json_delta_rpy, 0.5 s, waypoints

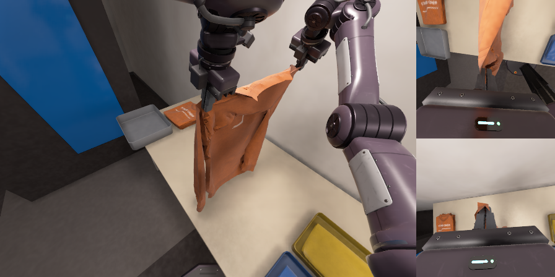R 756 -378 630, 48 -27 -84, -77 -59 -25, 3. L 473 -9 632, 22 14 -97, -78 -58 -26, 3. Base. Head 0 45. Camera 136 -14 847, 71 1 -71, 0 -100 -1

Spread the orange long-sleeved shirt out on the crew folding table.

{"right": {"position": {"x": 0.2, "y": 4.5, "z": 3.0}, "rotation": {"roll": -0.3, "pitch": -0.7, "yaw": -0.1}, "grip": 0.04}, "left": {"position": {"x": -2.1, "y": 8.1, "z": 0.3}, "rotation": {"roll": 0.1, "pitch": -0.1, "yaw": 0.3}, "grip": 0.01}, "base": {"forward": -108.1, "left": -80.7, "turn_left": 0.1}}
